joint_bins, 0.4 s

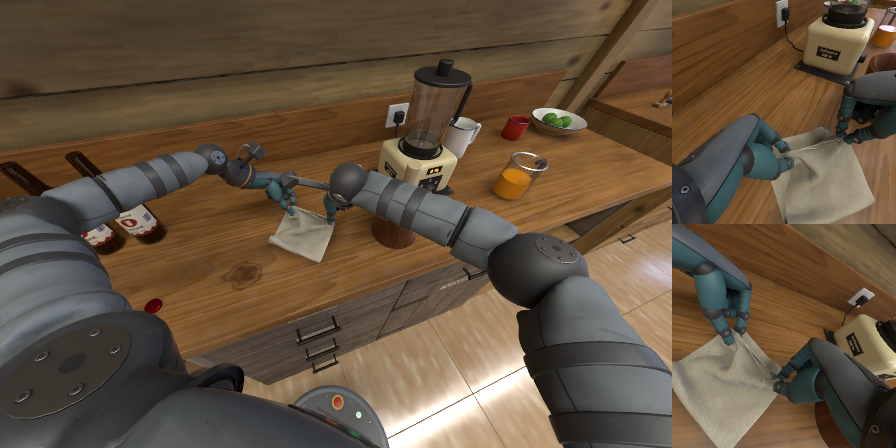R joints 86 -12 -93 66 -121 63 -113, 470 214 62, -8 11 -99, 93 37 -3, 0, tips 15 38 126, 17 53 126, 6 45 63, -10 43 56, -22 42 51. L joints 71 81 -80 89 112 -47 15, 458 325 55, -11 -54 -83, -98 -7 18, 0, tips 15 -39 125, 19 -53 126, 6 -45 63, -10 -43 56, -22 -42 51. Torso joints 733. Camera 126 37 490, 59 28 -76, 43 -90 0

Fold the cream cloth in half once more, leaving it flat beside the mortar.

124 121 124 109 130 121 117 0 128 128 128 128 128 128 128 128 128 128 128 128 128 128 128 126 113 127 109 130 122 123 0 128 128 128 128 128 128 128 128 128 128 128 128 128 128 128 128
